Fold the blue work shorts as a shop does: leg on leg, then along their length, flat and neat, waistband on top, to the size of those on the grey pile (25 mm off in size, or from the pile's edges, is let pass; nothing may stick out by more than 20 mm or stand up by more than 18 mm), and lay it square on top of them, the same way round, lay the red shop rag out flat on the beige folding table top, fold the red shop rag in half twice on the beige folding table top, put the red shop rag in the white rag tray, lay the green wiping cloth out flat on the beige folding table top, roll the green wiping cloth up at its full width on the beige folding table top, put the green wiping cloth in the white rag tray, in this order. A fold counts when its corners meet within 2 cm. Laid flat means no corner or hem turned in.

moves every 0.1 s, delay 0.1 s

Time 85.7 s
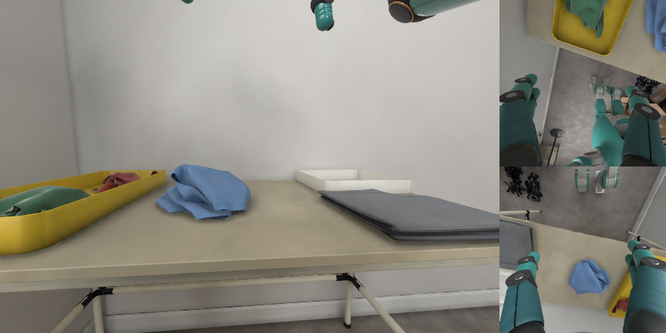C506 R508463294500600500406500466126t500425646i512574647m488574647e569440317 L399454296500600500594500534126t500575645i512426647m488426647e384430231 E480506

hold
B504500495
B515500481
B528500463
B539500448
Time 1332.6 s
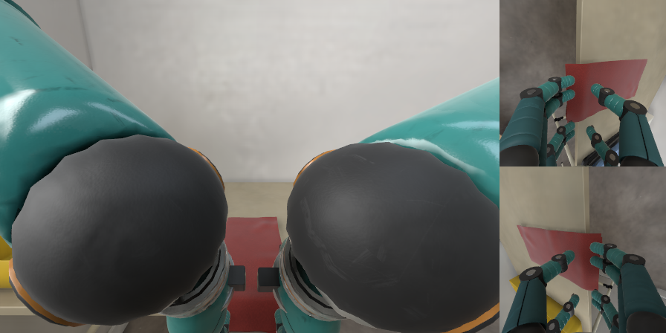C514 R512560299499584554500554416022t500480645i512519646m488519646e580486288 L487560298500585553500447585024t500521645i512480647m488481646e428471290 E500514

R501503493 L501503493
hold
hold
hold
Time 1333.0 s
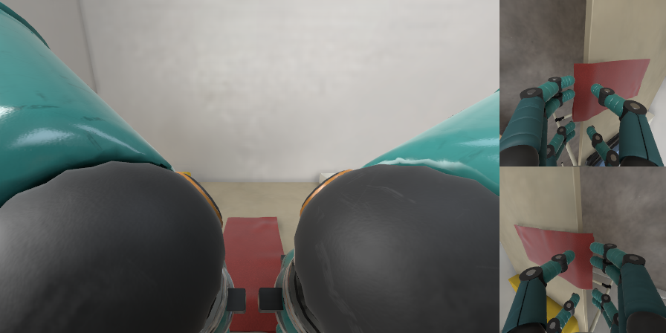C514 R512561296499584554500554416022t500480645i512519646m488519646e579488287 L488561295500584554500446584024t500521645i512480647m488481646e429474290 E500514

hold
R500501502501500500500t500495500i500505500m500505500 L500501502501500500500t500504500i500496499m500495500
R499501504502500500500t500487500i500513500m500513500 L500501505502500500500t500513500i500487499m500487500
R499502506502500500500t500479500i500521500m500521500 L500503507502500500500t500520500i500480500m500479500
R499503507503500500500t500483500 L500504508502500500500m500483500
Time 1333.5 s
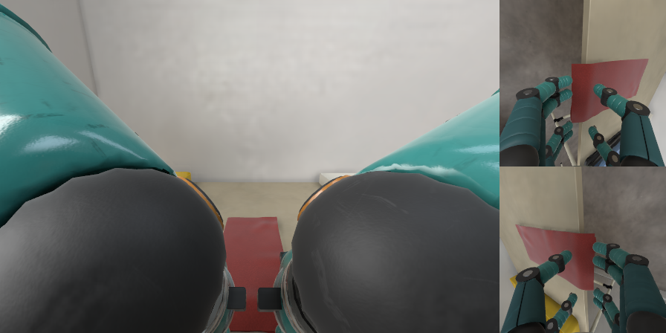C514 R512562297499583556500556417036t500472645i512526647m488526647e579488288 L488561297500583555500445583037t500528645i512474646m488474647e429474290 E500514

R499505507503500500500 L500506507503500500500
R499507506502500500500 L500506506503500500500
R499508505502500500500 L500507505503500500500
R500508504503500500500 L500508504503500500500
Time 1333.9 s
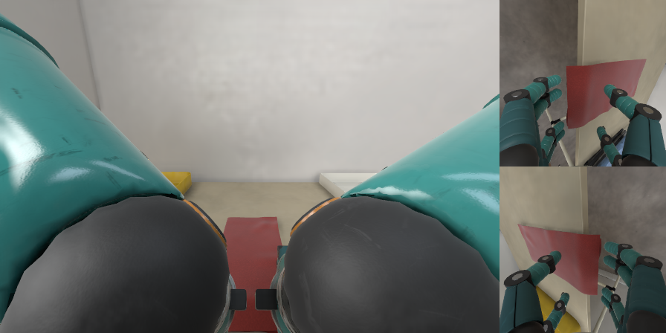C514 R512564300499581559500559419064t500459645i512540646m488540646e578490287 L488564300500581559500441581064t500541645i512460647m488460647e430476290 E500514

R500511502503500500500 L500511502503500500500
R500514502503500500500 L500514501503500500500
R500515502503500500500 L500514501503500500500
R500513502503500500500 L499512501
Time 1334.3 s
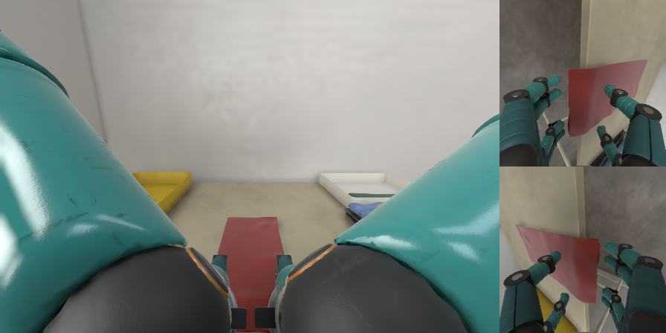C514 R512569301499578562500562422064t500459645i512540646m488540646e577494287 L488569301499578562500438578064t500541645i512460647m488460647e431481290 E500514

R501509503 L500508503501501500500
R501505504 L500505505501500500500e503501500
R501503507 L500504508
R500502509 L501503510500500500500
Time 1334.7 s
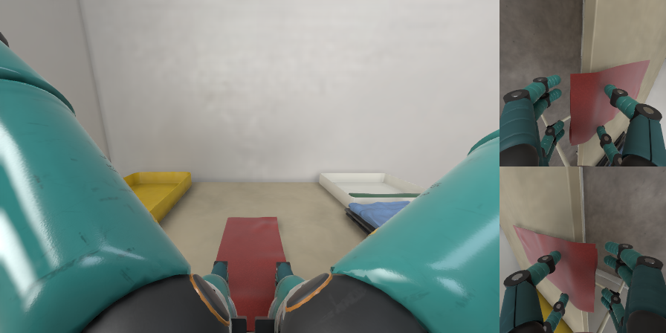C514 R512573303499577564500564423064t500459645i512540646m488540646e576497286 L488572303499577564500436577064t500541645i512460647m488460647e433483290 E500514

R499501509 L500501510
R500500508 L500499509
R500499508 L500499507
R500498507 L500499506
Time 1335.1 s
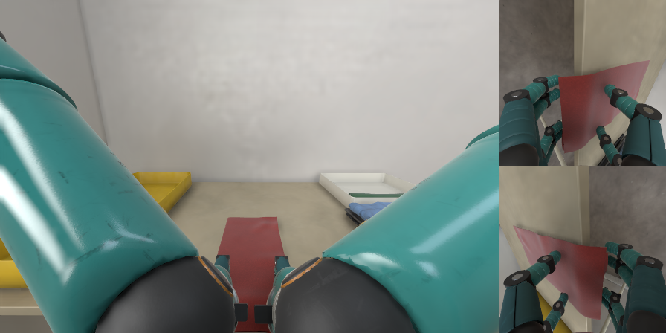C514 R512573307499577564500564423064t500459645i512540646m488540646e577496286 L488573307499577564500436577064t500541645i512460647m488460647e432483290 E500514

R500497504 L500498504
R500497502 L501497502
R500495500 L501495500499500500500
R500493499499500500500 L500493499
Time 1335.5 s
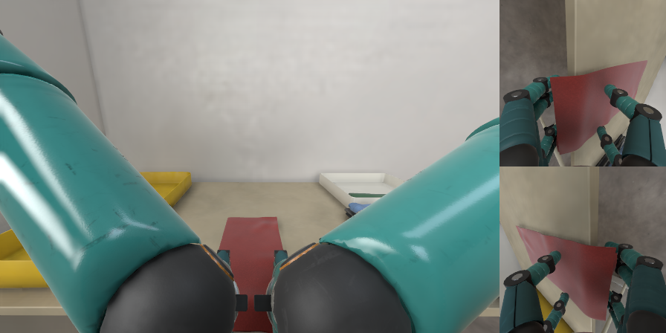C514 R512572308499577564500564423064t500459645i512540646m488540646e577495286 L488572308499577564500436577064t500541645i512460647m488460647e432482290 E500514

R499492500 L500492499499500500500
R499492501499500500500 L499493500499500500500
R500493501498500500500 L499492501498500500500
R500493500498500500500 L500492500498500500500
